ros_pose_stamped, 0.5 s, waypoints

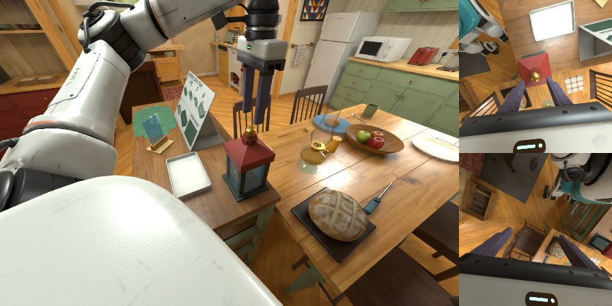R 280 -340 476, 1 1 -100, 0 100 1, 128. L 448 286 304, 0 0 -100, 41 91 0, 60. Base. Head 45 41. Camera 130 59 500, 53 53 -66, 70 -71 0
right_pose: {position: {x: 0.2798, y: -0.3402, z: 0.4764}, orientation: {x: 0.000, y: 1.000, z: 0.005, w: 0.004}}
right_gripper: {position: 0.1280}
left_pose: {position: {x: 0.4483, y: 0.2859, z: 0.3038}, orientation: {x: 0.212, y: 0.977, z: 0.000, w: 0.002}}
left_gripper: {position: 0.0597}
base: {forward: 0.0000, left: 0.0000, turn_left: 0.000}
head: {pan: 0.780, tilt: 0.722}

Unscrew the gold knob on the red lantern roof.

right_pose: {position: {x: 0.3392, y: -0.3199, z: 0.4294}, orientation: {x: 0.102, y: 0.954, z: 0.264, w: 0.101}}
left_pose: {position: {x: 0.4480, y: 0.2854, z: 0.3041}, orientation: {x: 0.212, y: 0.977, z: 0.000, w: 0.002}}
head: {pan: 0.779, tilt: 0.721}
